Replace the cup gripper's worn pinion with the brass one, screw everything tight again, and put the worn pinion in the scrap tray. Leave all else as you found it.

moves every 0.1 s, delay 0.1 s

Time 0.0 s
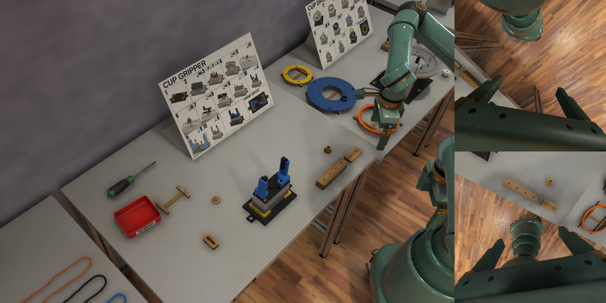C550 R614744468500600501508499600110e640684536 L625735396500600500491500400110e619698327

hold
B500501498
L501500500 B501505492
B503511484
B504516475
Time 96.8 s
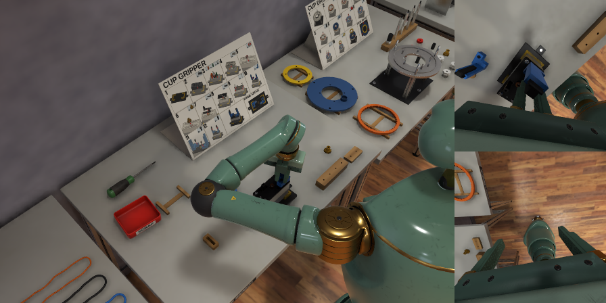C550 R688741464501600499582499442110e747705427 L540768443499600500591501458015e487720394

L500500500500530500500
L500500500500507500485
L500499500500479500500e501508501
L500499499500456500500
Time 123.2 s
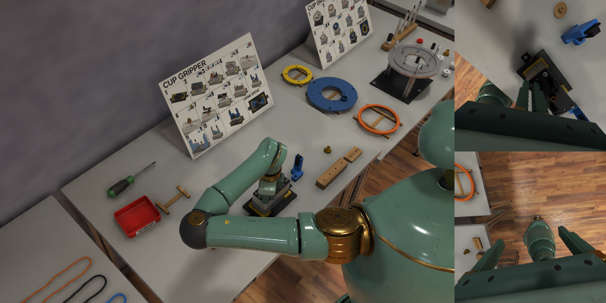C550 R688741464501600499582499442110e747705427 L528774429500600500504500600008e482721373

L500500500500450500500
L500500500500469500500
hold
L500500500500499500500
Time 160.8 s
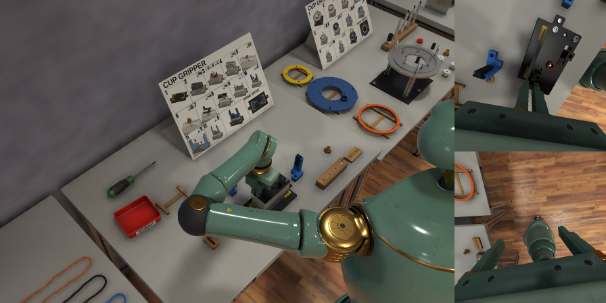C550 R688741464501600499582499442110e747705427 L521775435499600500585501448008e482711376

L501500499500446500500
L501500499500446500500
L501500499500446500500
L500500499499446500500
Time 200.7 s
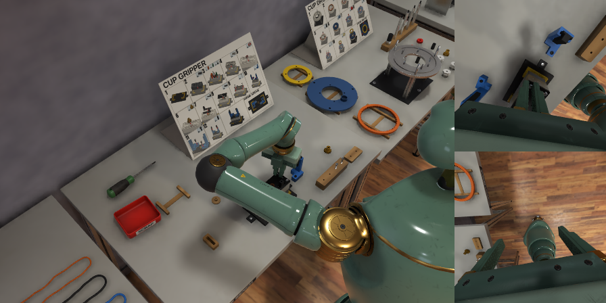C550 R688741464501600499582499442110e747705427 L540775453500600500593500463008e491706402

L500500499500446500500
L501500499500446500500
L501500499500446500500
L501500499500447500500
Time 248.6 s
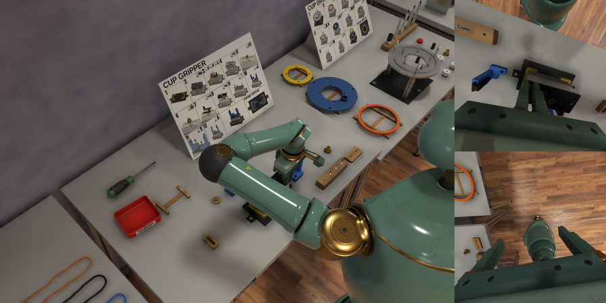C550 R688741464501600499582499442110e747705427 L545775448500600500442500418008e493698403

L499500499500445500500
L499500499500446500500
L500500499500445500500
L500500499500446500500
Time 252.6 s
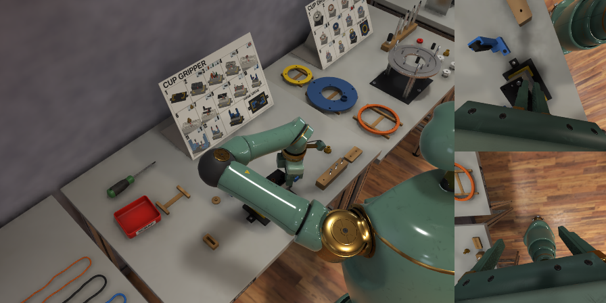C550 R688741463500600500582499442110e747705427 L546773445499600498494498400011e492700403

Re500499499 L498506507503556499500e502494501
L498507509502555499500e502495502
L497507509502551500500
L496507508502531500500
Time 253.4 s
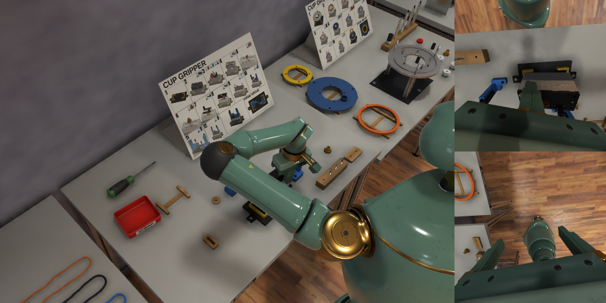C550 R688741464500600500582499442110e747705427 L546773446499600499415498447000e494695404

L498508506502447500500
L498506504502446500500
L497506502502444500500
L495506501501445500500e496509497
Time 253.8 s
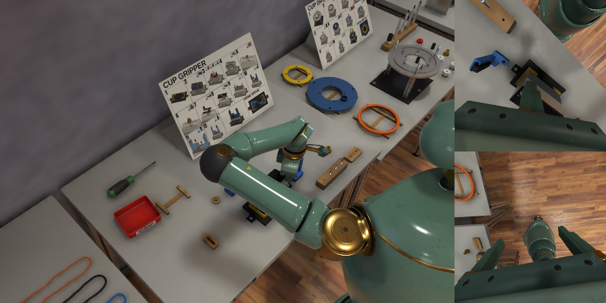C550 R688741464500600499582499442110e747705427 L547773447499600500479499402000e493699404

L494506500500445500500e498506498
L494506499500444500500e497509497
L493506498500444501500
L493506497499443501500
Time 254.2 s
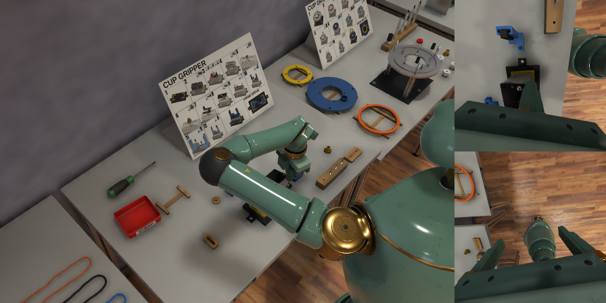C550 R688741464500600499582499442110e747704427 L547773448501600501557500418000e492702403

L495506498499444500500
L496506499499444500500
L494506498499444501500
L493506497498443501500
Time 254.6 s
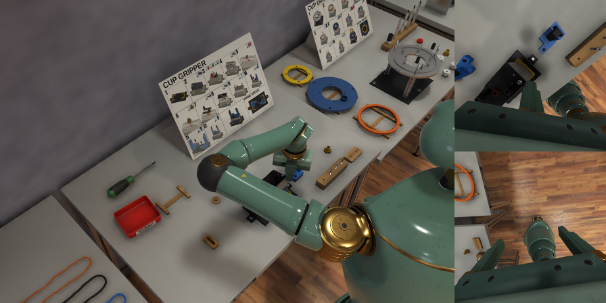C550 R688741464500600499582499442110e747705427 L548773448501600501599499487000e491706402

L492506496498443501500
L491506494498444501500e498508497
L491506493497443501500e498507497
L490506492497442501500e498509497
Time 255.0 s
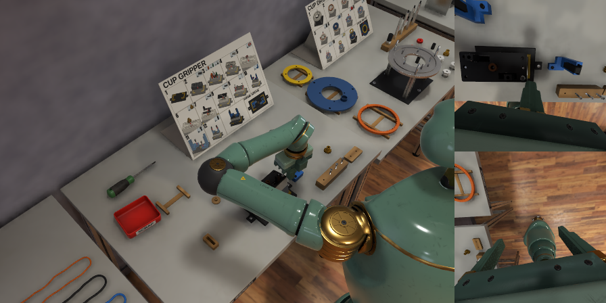C550 R689742465500600499582499442110e747704427 L549773449501600502577497563000e491710402

L491505490496443501500e498510498
L491505489496443500500e498510497
L492505488496447500500
L493506488496467501500
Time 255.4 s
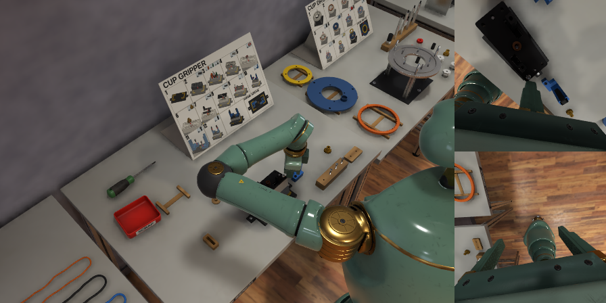C550 R688742465500600499582499442110e747705427 L548772451502600503503496600000e490714402

hold
L495506487
L495506487495498501500
hold
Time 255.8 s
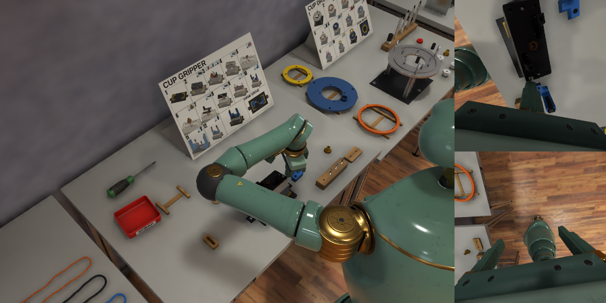C550 R688742465500600499582499442110e747705427 L548772451501600504476496597000e490715402

hold
L495506487496499501514
hold
hold
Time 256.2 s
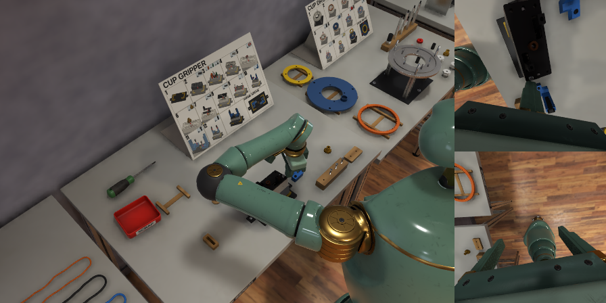C550 R688742465500600499582499442110e747705427 L548772452501600505475496597002e490715402

hold
hold
R498498496
hold
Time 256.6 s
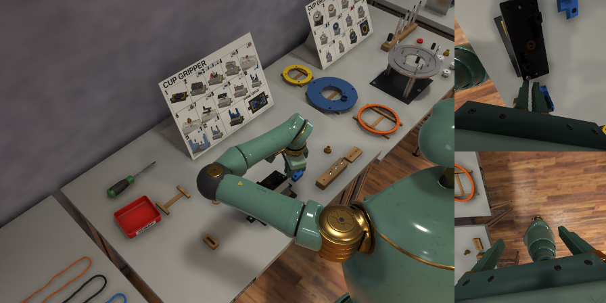C550 R688742465500600499582499442110e747705427 L548772452501600505475495597008e490715402

hold
L495506483
hold
hold
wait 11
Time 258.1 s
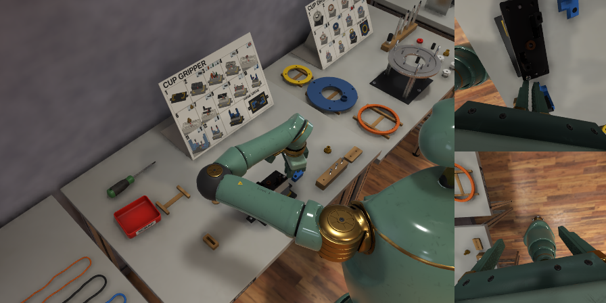C550 R688742465500600499582499442110e747705427 L548772452501600505475495597008e490715402

hold
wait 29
L495505485
L496505487
L497504489
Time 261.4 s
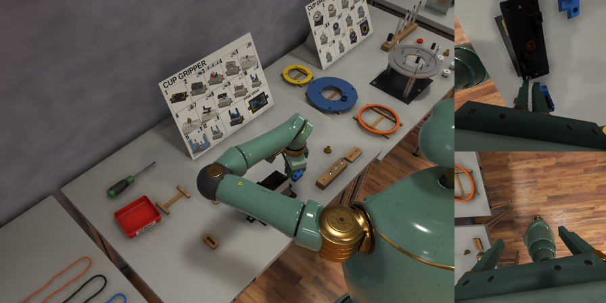C550 R688742465500600499582499442110e747705427 L548772452502600505475496597009e490715402

L499504492
L500503495
L500502497
L502501499
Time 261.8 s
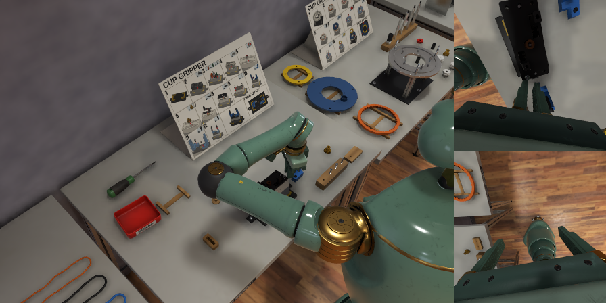C550 R687741465500600499582499443110e747705427 L548772452501600502474498597012e491715404

L503500501
L503499502
L503497503
L501492502
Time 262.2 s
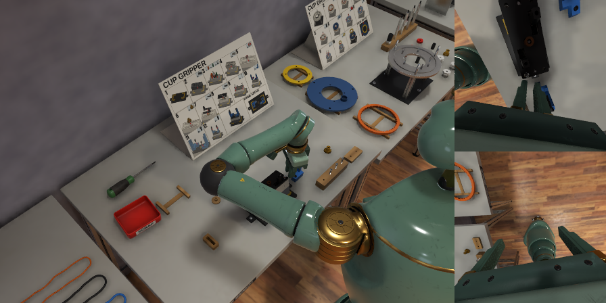C550 R687741464501600499582499443110e747705427 L549772453500600500474500597014e493715406

L499487500
L496484497500497500500
L492484494500493500500
L483490490500486500500
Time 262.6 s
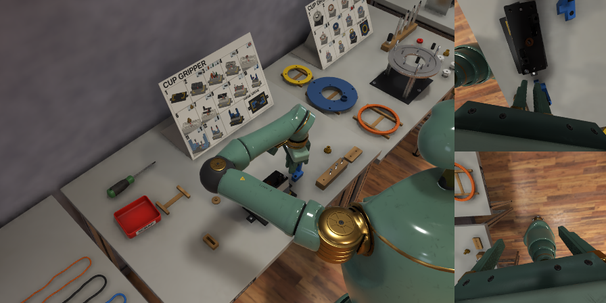C550 R688741464500600499582499442110e747705427 L548766453500600500471500596014e493712406

L476497486499480500500
L472499484500477500500
L472500483500477500540
L478500486499481500540
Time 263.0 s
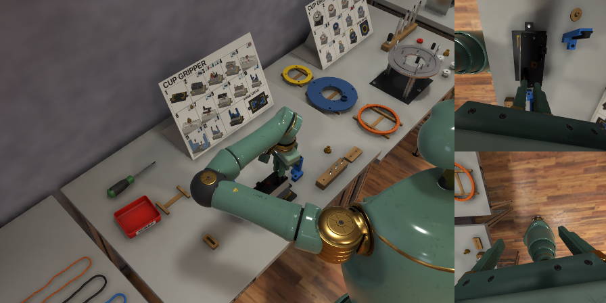C550 R688741464500600499582499442110e747705427 L537765447501600501443500582014e488712396

L485499491500487500540
L492499495500493500533
hold
hold
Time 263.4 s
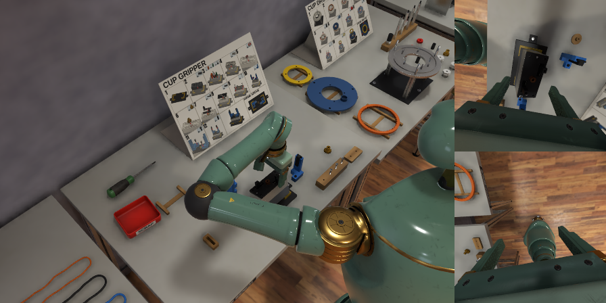C550 R688741464500600499582499442110e747705427 L531764444501600500430500572080e484713388

hold
hold
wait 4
L500501501498500498495
L499504501495500495500
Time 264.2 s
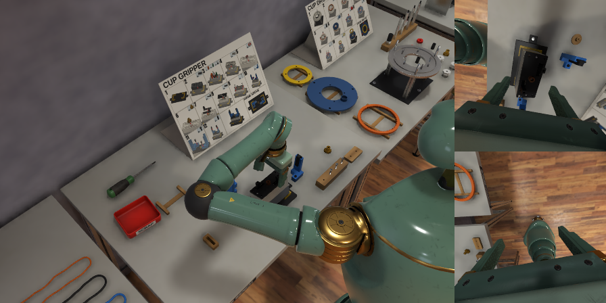C550 R688741464500600499582499442110e747705427 L531765444501600500430500572080e484713388

L498507502492501492500
L497508503490501490500
L498509502492500492500
L500511500495500495500
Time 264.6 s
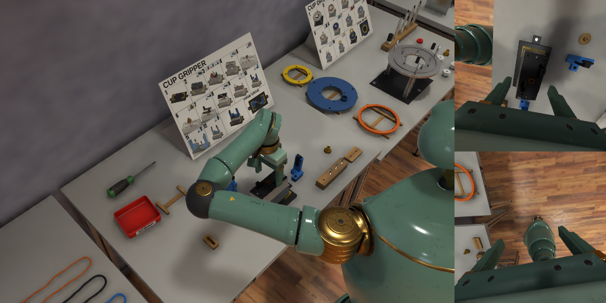C550 R688741464501600499582499442110e747705427 L531767445512599488432517571075e485715390

L502515498
L504521497
L504524496
L504524495
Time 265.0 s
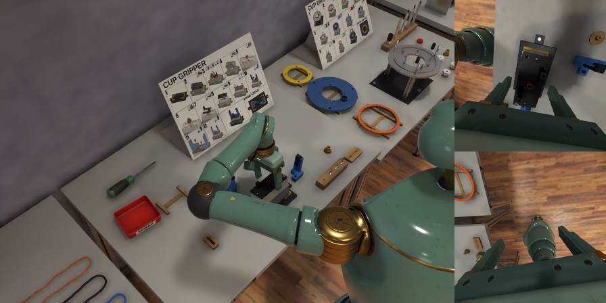C550 R688741464500600499582499442110e747705427 L531775445516597484433523570075e486718391

L503522495
L503519496e501505500
L502513498
L501507499
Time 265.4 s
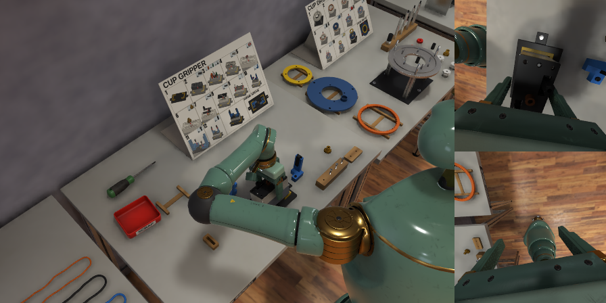C550 R688741464500600499582499442110e747705427 L533785443516597484433523570075e486722390

L501503499
hold
hold
L500499499500500500460
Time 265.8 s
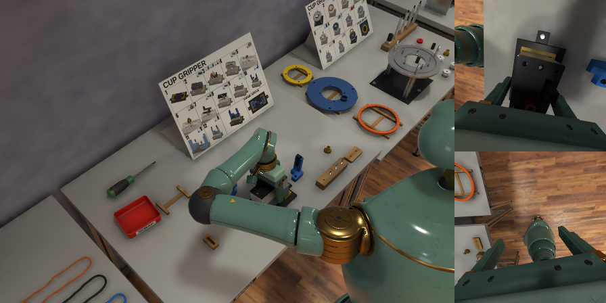C550 R688741464501600499582499442110e747705427 L533787443516597484433523570075e486723390

L500499499500500500460
L499499500500500500460
L499500500500500500490
L500500500500500500490
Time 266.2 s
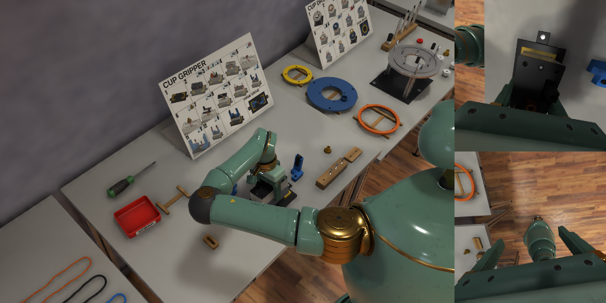C550 R688741464500600499582499442110e747705427 L533787442516597484433523570054e486723390

L500499500500500500490
hold
hold
hold
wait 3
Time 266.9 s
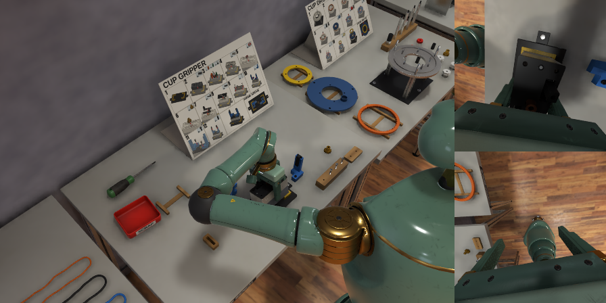C550 R688741464500600499582499442110e747705427 L533787443516597483433524570054e486723391

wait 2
L500498500502500502500
L501498499503500503500
L501497499503499503500
L501496499504499504500
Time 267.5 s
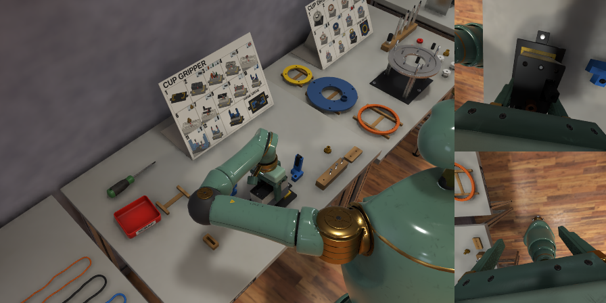C550 R687741464501600499582499442110e747705427 L533786442514598486432520571054e486723390

L501496499504499504500
L501497499503499503500
L500496500502500502500
L499496501
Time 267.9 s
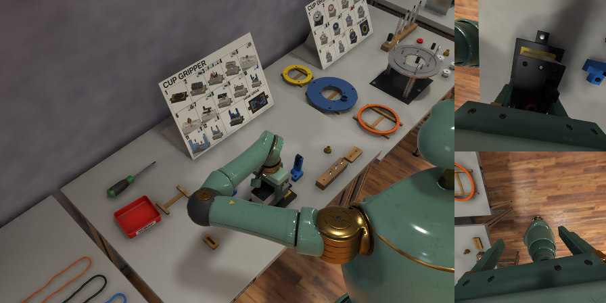C550 R687741464501600499582499442110e747705427 L533786442509599492430512571054e485722389

L498496502
L498496502
L498497502
L498498501501500502500
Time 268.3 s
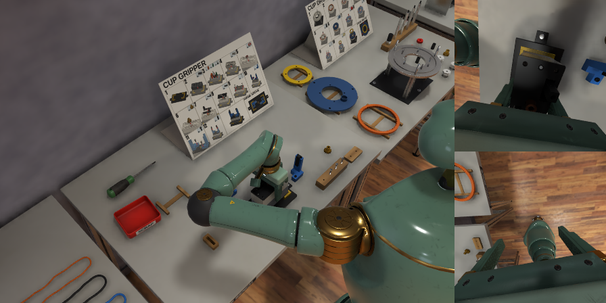C550 R688741464500600499582499442110e747705427 L533786443510599491430513571054e485722389

L498500501502500502500
L499501500502500502500
L499500500503500503500
L499500500504500504500
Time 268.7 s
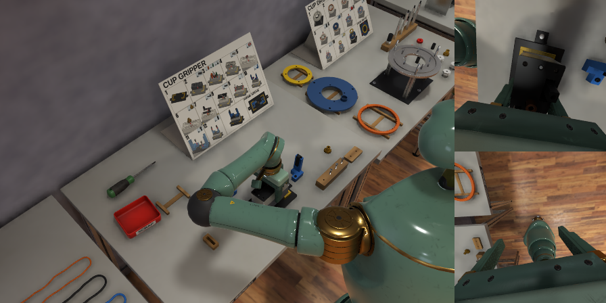C550 R688741464500600499582499442110e747705427 L533787442507600493430510571054e485723389

L500500500504500504500
L500500500504500504500
L500501500503500503500
L500501500502500502500
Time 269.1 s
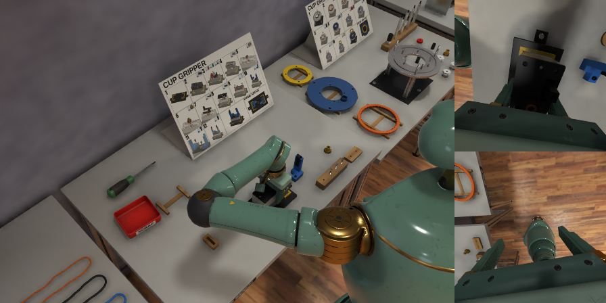C550 R688741464500600499582499442110e747705427 L534788442501600499430501571054e485723388

hold
L499500500501500500500
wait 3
L500500500501500500514
L500500500501500500512
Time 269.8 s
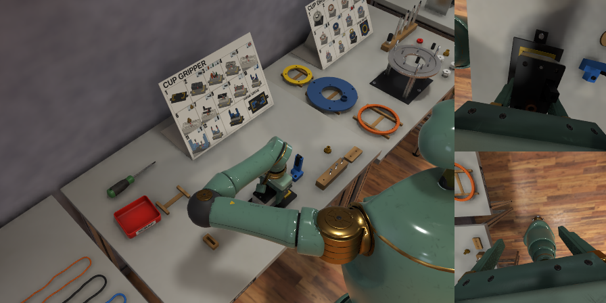C550 R688741464500600499582499442110e747705427 L534788442500600500430500571054e485723388

hold
L500500500
L500497500
L499491500
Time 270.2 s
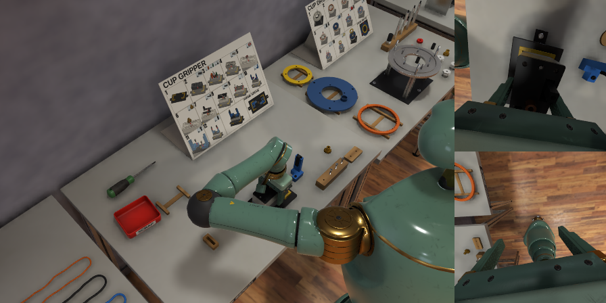C550 R688741464500600499582499442110e747705427 L533788442500600501430500571066e485723388

L499481500
L500469499
L500462499
L501460499
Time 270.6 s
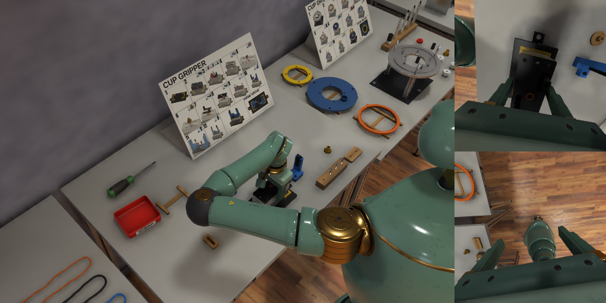C550 R688741464501600499582499442110e747705427 L533780442500600501430499571066e485720388

L514467505
L537477516499500500500e515489541
L540491518
L521503510
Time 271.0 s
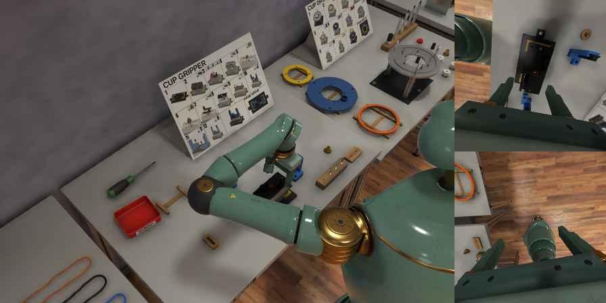C550 R687741464501600499582499442110e747705427 L541765445500600501430500571066e487714396

L504509502500500499460
L499510499500500499460
L500507500500500500460
hold
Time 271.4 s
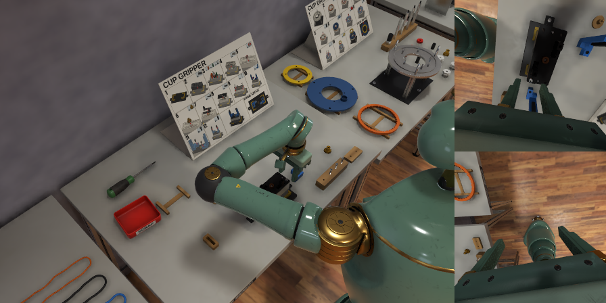C550 R687741464501600499582499442110e747705427 L546768448501600500429500571026e490715401

hold
hold
hold
hold
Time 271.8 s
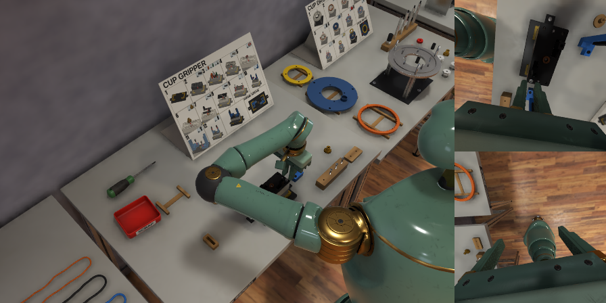C550 R688741464500600499582499442110e747705427 L546769448500600500429500571015e490716401

hold
hold
hold
hold
L499503500
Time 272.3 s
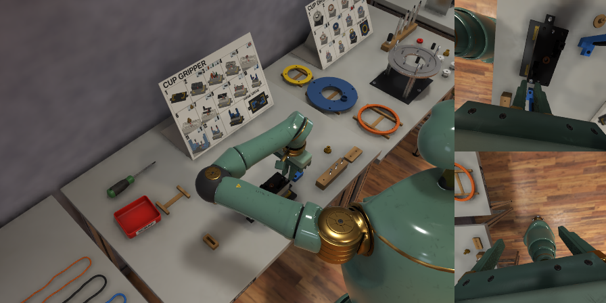C550 R688741464500600499582499442110e747705427 L546769448500600500429500571015e490716401

L498507499
L498510499
L499511499
L499509500
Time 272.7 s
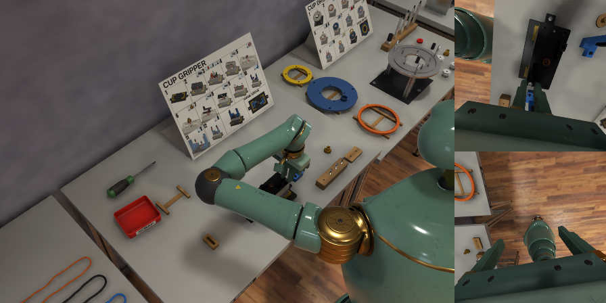C550 R688741464500600499582499442110e747705427 L546772448500600500429500571015e490717401

L500505500
L500502499
hold
hold
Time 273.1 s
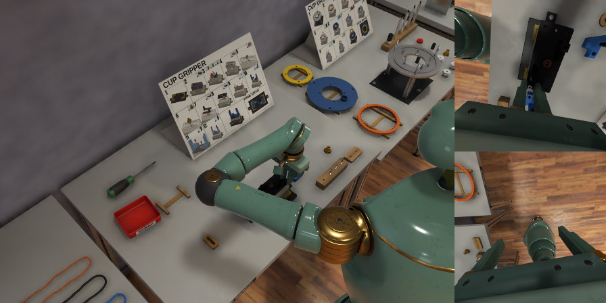C550 R688741464500600499582499442110e747705427 L545775448500600500429500571015e490718401

L500500500500500500485
hold
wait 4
L500499500
hold
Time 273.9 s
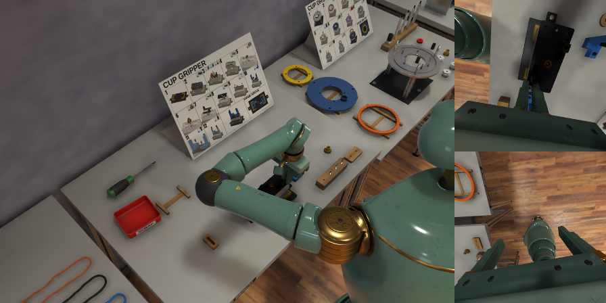C550 R688741464500600499582499442110e747705427 L546775448500600500430500571008e490719401

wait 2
L500498500
L500496500
L500495501
L501494501
hold
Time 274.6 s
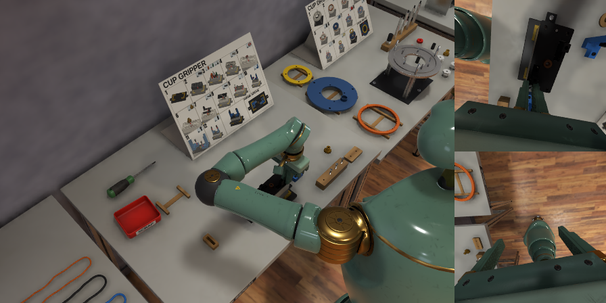C550 R687741464501600499582499442110e747705427 L545774448500600500429501571008e490718401

L500499499
hold
hold
hold
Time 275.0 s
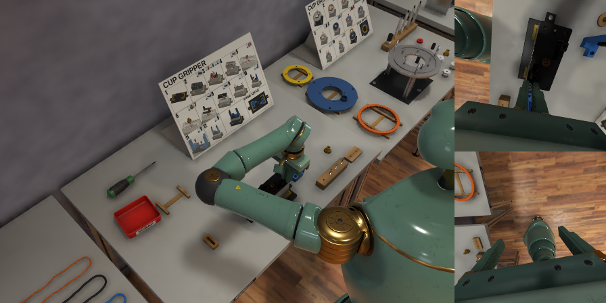C550 R688741464500600499582499442110e747705427 L546773448500600500429500571008e490718401

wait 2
L500500499
hold
L500500500
L500500500
hold
L500499499
L500494499
L500487500
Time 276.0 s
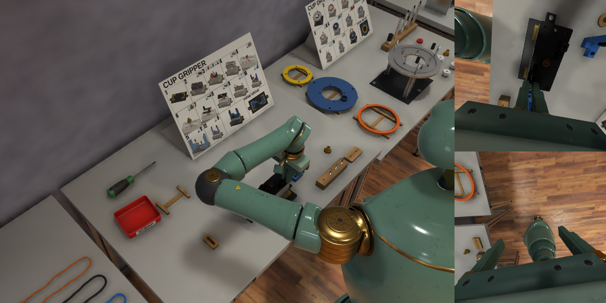C550 R688741464500600499582499442110e747705427 L546773448500600500429500571008e490718401

L500477500
L500468500
L500466499
L503470500500504500500
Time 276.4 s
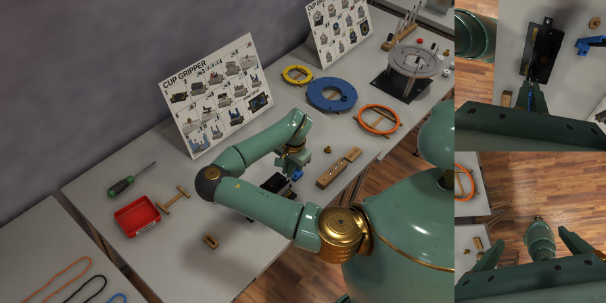C550 R688741464501600499582499442110e747705427 L545764448500600500429500571008e490713401

L520478506500522500500
L539488513500541500500
L549496517500549500500
L550502517500550500500
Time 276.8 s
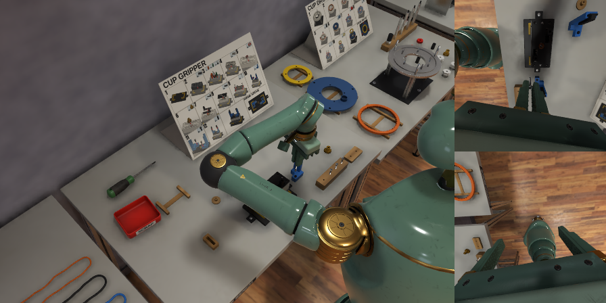C550 R687741464501600499582499442110e747705427 L554754451500600500456500590008e495707409

L545508516501546500500
L537513514501539499500
L528522510500529499500
L518529507501518499500
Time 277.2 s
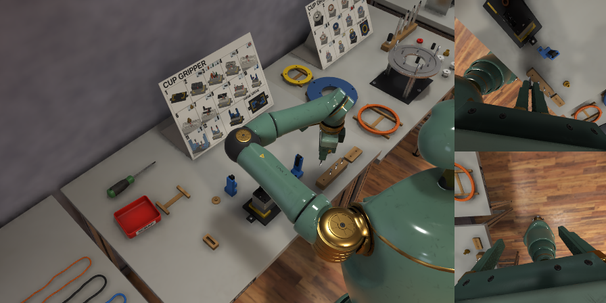C550 R688741464501600499582499442110e747705427 L574757457499600499525501597008e510705424

L508533503501509499500
L502533500
L499526500
L500516500
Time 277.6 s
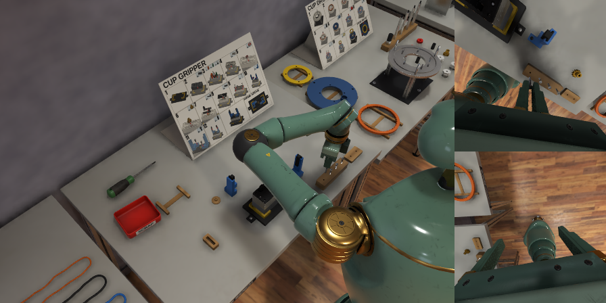C550 R688741464501600499582499442110e747705427 L579771459500600499541501591008e513712428

L500507499
hold
hold
hold
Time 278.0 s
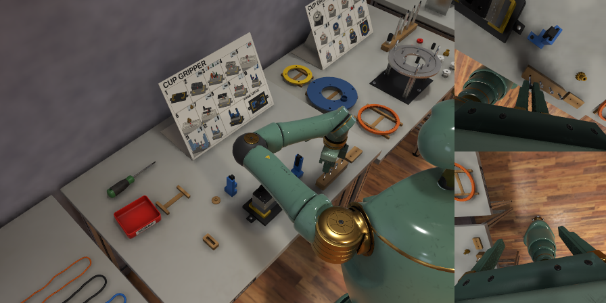C550 R688741464500600499582499442110e747705427 L579775459500600500541500591008e513715428

L500500500
hold
L500500499
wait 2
L500502500
L500505500501500499500
L500507500501500498500
